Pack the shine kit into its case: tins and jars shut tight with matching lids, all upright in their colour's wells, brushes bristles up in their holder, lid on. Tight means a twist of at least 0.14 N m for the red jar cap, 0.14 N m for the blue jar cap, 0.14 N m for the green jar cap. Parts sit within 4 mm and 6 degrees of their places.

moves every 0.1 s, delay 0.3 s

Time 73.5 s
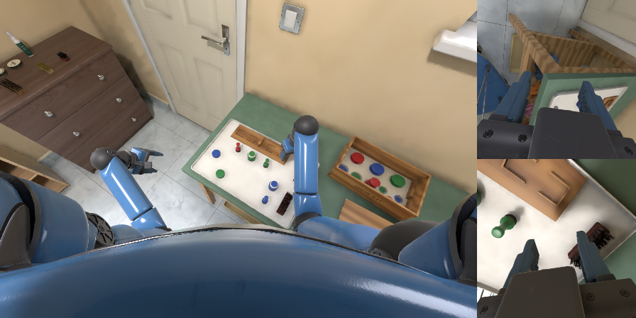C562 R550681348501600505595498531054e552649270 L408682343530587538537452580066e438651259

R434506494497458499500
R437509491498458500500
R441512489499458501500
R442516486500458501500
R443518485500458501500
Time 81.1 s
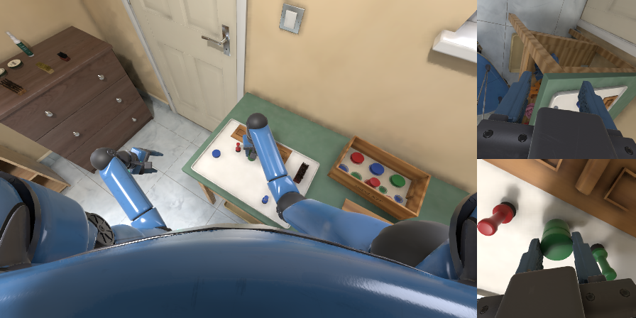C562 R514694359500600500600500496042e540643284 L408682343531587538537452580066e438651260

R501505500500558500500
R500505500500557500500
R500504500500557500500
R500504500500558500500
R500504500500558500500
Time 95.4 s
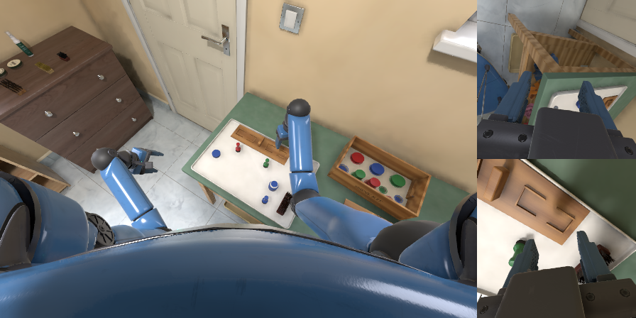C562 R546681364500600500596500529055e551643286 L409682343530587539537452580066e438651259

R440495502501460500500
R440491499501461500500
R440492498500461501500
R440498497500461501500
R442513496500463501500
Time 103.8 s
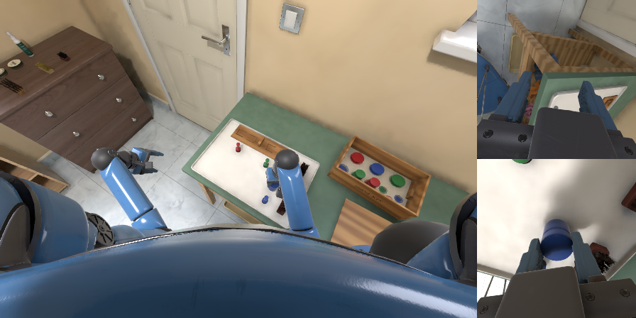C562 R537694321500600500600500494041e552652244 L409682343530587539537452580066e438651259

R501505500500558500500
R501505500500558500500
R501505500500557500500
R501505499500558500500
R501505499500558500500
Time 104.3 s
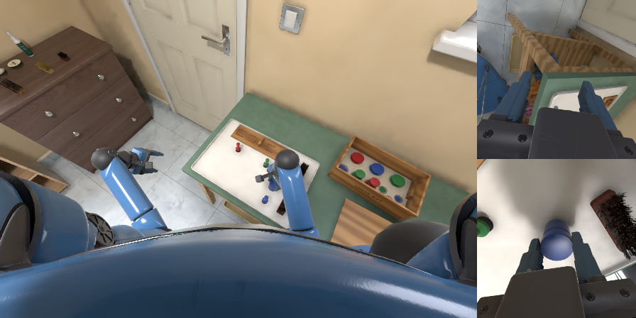C562 R537694321500600500540500409041e552652244 L409682343530587539537452580066e438651259

R500505499499557500500
R500504499499557500500
R501503499500553500500
R501503499500533500500
R501503500499512500500
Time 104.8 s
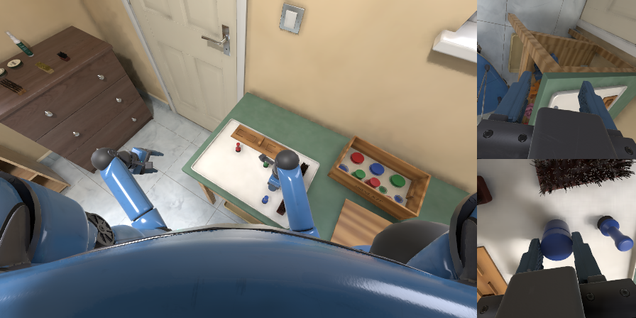C562 R537694321500600500437500422041e552652244 L409682343530587539537452580066e438651259

hold
R500503499500501500500
hold
hold
R500489500500499500500
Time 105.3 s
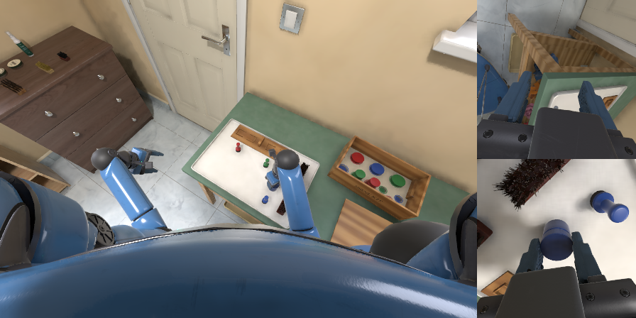C562 R537694321500600500412500453042e552652244 L409682343530587539537452580066e438651259

R499475501501497501500
R493469505505487503500
R486471509508475505500
R481480512507464505500
R477489513505456504500 L503500501500500499500
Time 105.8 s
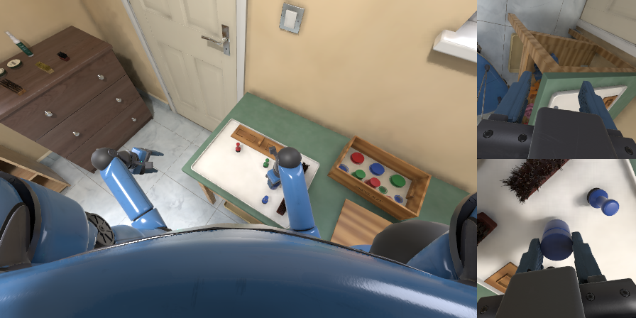C563 R536687321499600502414500449042e552652244 L409682343530587538537452580066e438651259

R475494514504453504500 L516500504498500494500
R475495514505452504500 L532499507497499488500
R475495514507453505500 L549497509496499482500
R474495513509453505500 L563496509494499476500
R474494512512454505500 L569494506492499473500
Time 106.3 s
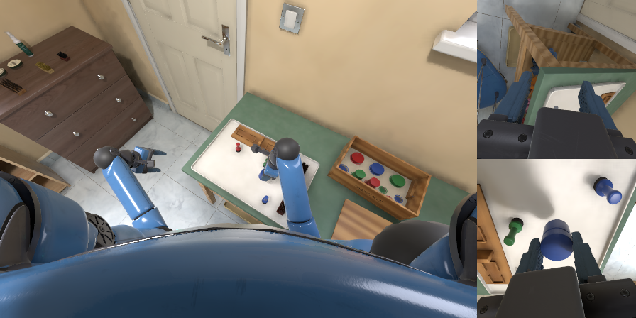C562 R525679328485599507474503403042e551652251 L414682344536586537533451581066e438651259

R473493513514454505500 L570493502491499472500
R472494513516454505500 L568491497489500472500
R473494513518455504500 L566490492486501472500
R475494513519457504500 L565491489483501473500
R477495512518460503500 L564493489482501475500
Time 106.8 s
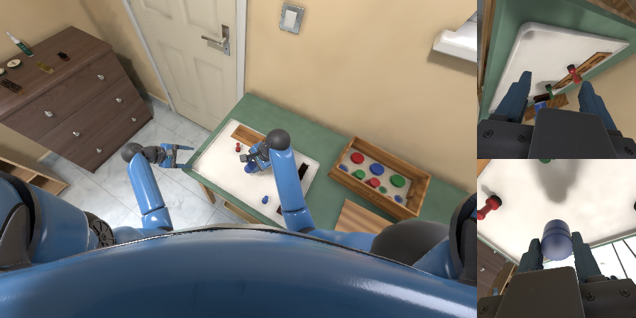C562 R510676335470595508558525422042e548651259 L449680347571565527509454588066e440651259

R485496508517464501500 L559498491485501480500
R494497504516467499500 L553504494489501486500
R498499501515467497500 L545507498494500492500
R500499500515468496500 L537509501
R500500499511476497500 L527509502500500499500
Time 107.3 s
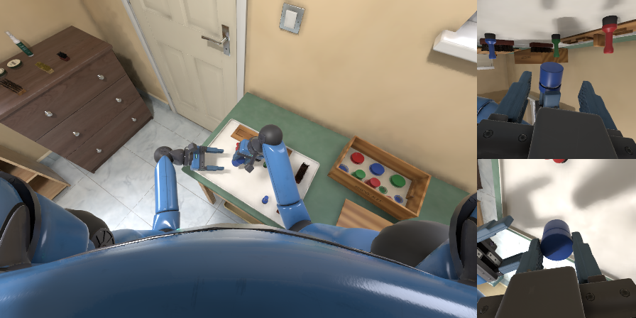C563 R498673341458590511591542495042e546650264 L484677342593535510496482598066e443651257

R500500499506486498500 L517506503500500499460
R500500500503494499500 L508503502500499500460
R500499500501498500500 L503501500500499500460
L500500499501500500500
L500500500501500500460
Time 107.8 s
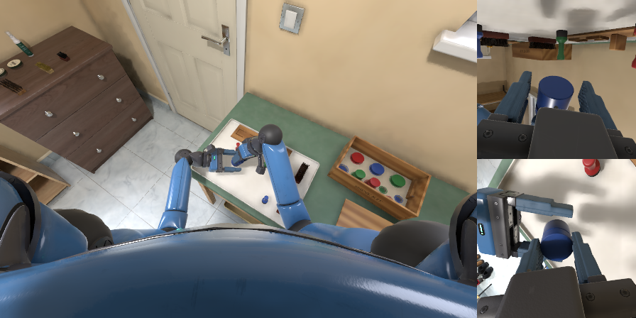C562 R498673341458590511584534542042e546650264 L500681343595530509495486599066e444651258

L500500500500500500460
R500500500 L500500500500500500490
L500500500500500500490
L500500500500500500490
hold
hold
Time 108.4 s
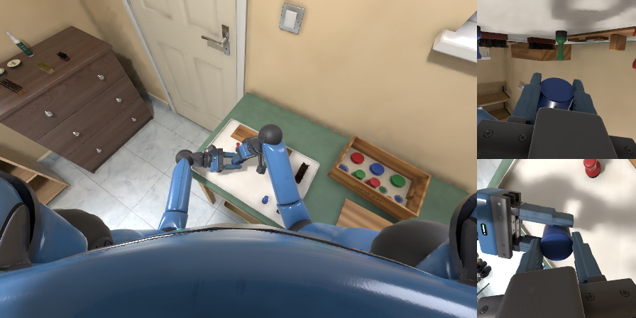C562 R498673341458590511584534543042e546650264 L500681343595530509495485599041e444651258

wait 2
R500500500490522503500
R500500500480544506500
R500500499476551507500
R500500499476551506500
R501500499476551506500
R501500499476551507500
R500500500477548506500
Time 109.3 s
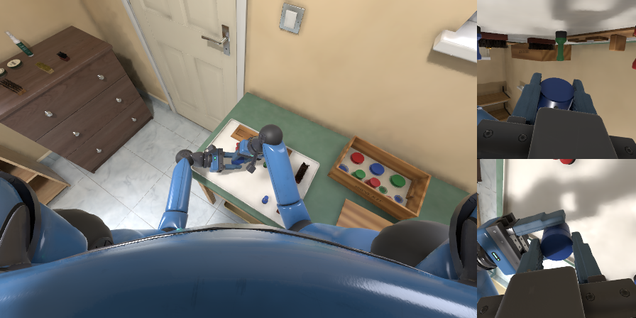C562 R498673341458590511589543486041e546650264 L500681343595530509495485599041e444651258

R500500500479543505500
R500500499483535504500
R501500499487527504500
R501500499489524503500
R500499499489523503500
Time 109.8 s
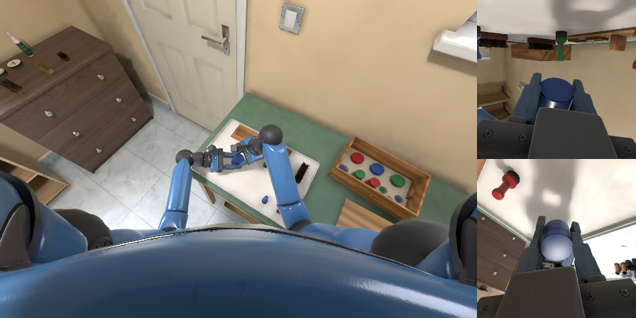C562 R498674341458590511531526408041e546650264 L500681343595530509495485599041e444651258

R500499500489523503500
R500499500489522503500
R500500500500500500500 L500500500500500500500
hold
hold
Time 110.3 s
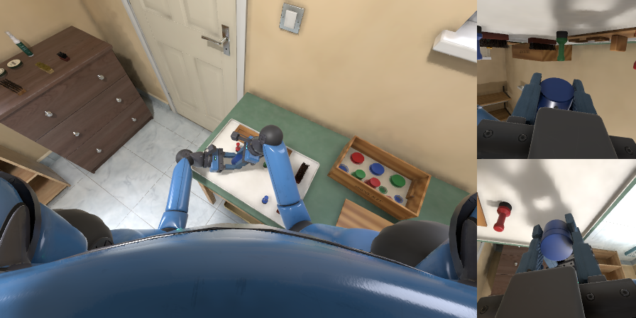C562 R498674341458590511483505402042e546650264 L500681343595531509496485599041e444651258

R500499499
hold
L500500500500501500523
hold
hold
hold
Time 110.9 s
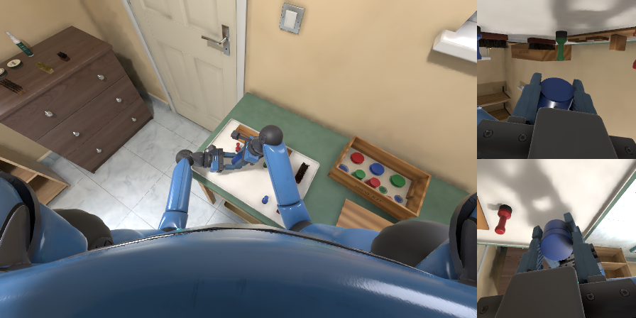C562 R498674341458590512483505402042e546650264 L500681343595530509495485599041e444651258

hold
L500499499499500500500
hold
hold
R503499500500499500500 L498499500
R516499502500491498500 L487496498
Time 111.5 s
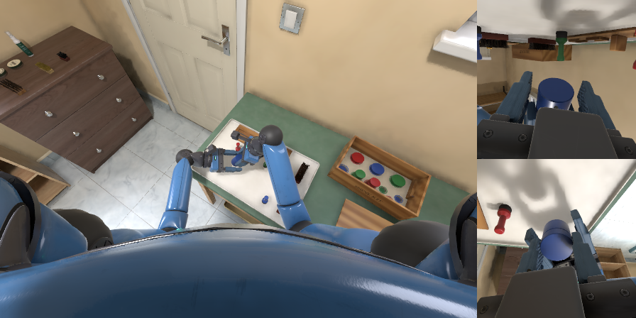C562 R498674341458590511483505401042e546650264 L500681343595530509495485599064e444651258

R532499506500482496500 L473492497501500500500
R548497510505474494500 L460489498502500502500
R560495513512468493500 L451489500504500505505
R565496514517466490500 L446494505510500512500
R566496513520467487500 L445500509515499519500
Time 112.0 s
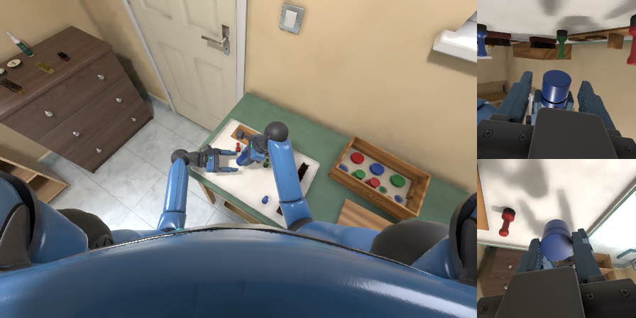C562 R505673342459591506498505400042e547649267 L494679342595530509495485599064e443651257

R566496511519468483500 L442504511517499523500
R566496508516469480500 L439507511516499525505
R566496507512469478500 L438509508515499525497
R566496505508470477500 L436510505513500526500
R567495501504470478500 L434508501510501527500
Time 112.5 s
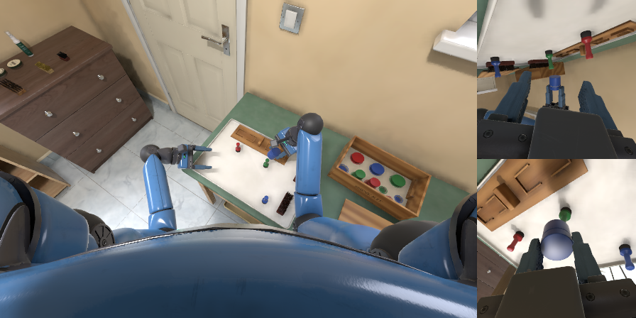C562 R540671349474596513559526423042e552649269 L464677345584551519501464593069e441651258

R568495498500470480500 L433505496508501527500
R568496496497469483500 L432503490506501527500
R567496495495468485500 L431501486504501527500
R565496492494467489500 L432499481501502526500
R563497490493467492500 L432498475499502525500
